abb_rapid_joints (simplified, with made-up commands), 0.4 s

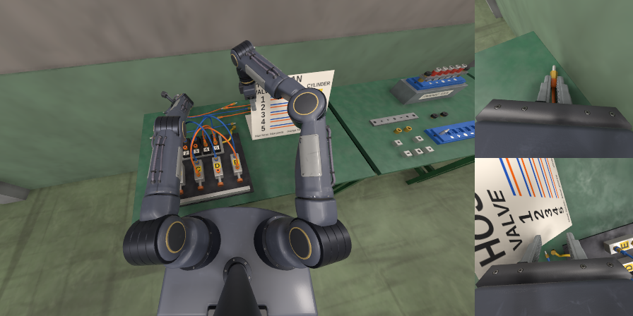R joints -10 69 40 37 -66 101 -55, 632 -78 197, -1 -26 -97, -100 4 0, 46. L joints 4 85 -24 27 -52 51 -90, 757 419 17, 33 69 -64, 90 -43 0, 10. Torso joints 568. Base. Head 0 60. Camera 42 1 715, 50 0 -87, 0 -100 0
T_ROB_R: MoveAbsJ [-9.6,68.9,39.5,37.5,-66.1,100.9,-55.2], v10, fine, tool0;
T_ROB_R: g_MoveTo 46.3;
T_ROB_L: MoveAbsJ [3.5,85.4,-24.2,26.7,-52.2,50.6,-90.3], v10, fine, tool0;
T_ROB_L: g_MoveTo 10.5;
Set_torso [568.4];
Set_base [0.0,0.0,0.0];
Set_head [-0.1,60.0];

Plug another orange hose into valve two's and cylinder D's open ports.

T_ROB_L: MoveAbsJ [3.5,85.4,-24.2,26.7,-52.2,50.6,-90.2], v10, fine, tool0;
T_ROB_L: g_MoveTo 0.1;
